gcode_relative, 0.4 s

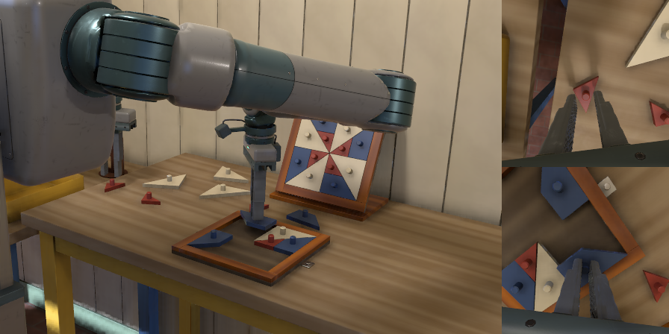R 535 -97 869, 0 0 -100, 65 76 0, 12. L 503 360 869, 0 0 -100, 42 -91 0, 27. Base. Camera -541 -922 1423, 75 59 -31, 63 -78 3

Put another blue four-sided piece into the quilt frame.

T1 G91 G1 X0.4 Y-0.2 Z-0.1 A0.0 B0.0 C0.0 S0.4
T2 G91 G1 X0.0 Y0.3 Z-0.6
